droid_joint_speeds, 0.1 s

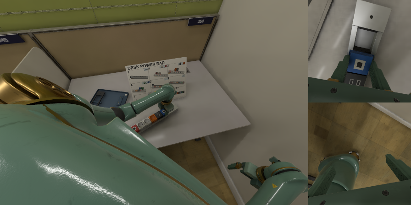R joints 5 -1 14 104 130 131 118, 358 -311 801, 0 0 -100, 0 -100 0, 110. L joints 21 16 -26 89 62 -120 46, 429 204 796, 0 0 -100, -34 -94 0, 43. Torso joints 398. Base. Head 37 56. Camera 103 43 1423, 45 34 -83, 61 -80 0

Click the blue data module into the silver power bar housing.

[0.00, 0.00, 0.00, 0.00, 0.00, 0.00, 0.00, 0.00, 0.00, 0.00, 0.00, 0.00, 0.00, 0.00, 0.00, 0.70, 0.000, 0.000, 0.000, 0.00, 0.00, 0.00]
